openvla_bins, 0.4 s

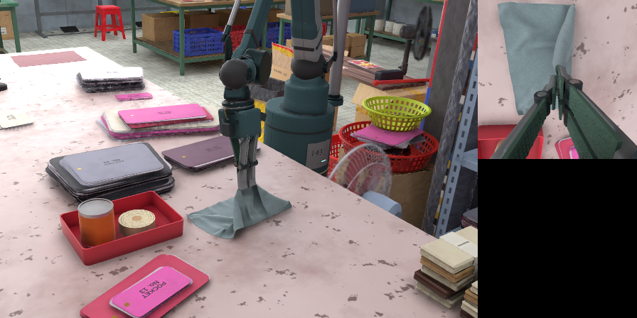R 17 62 1456, 9 96 28, 66 15 -73, 2. Camera 1515, 3 -91 -41

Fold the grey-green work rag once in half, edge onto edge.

122 126 134 125 129 126 0
